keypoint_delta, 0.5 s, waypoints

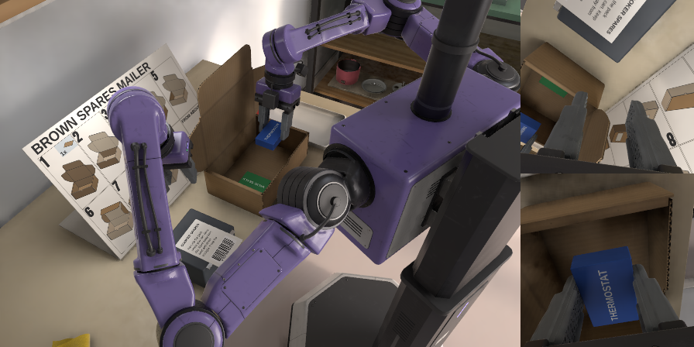R 20 686 784, -9 98 -18, 87 -1 -50, 48. L -168 601 558, 13 95 29, -99 12 4, 40. Base. Camera 794, -2 73 68, 100 2 0

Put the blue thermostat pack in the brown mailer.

R500583502508500494491501504 L500500500 B500500500
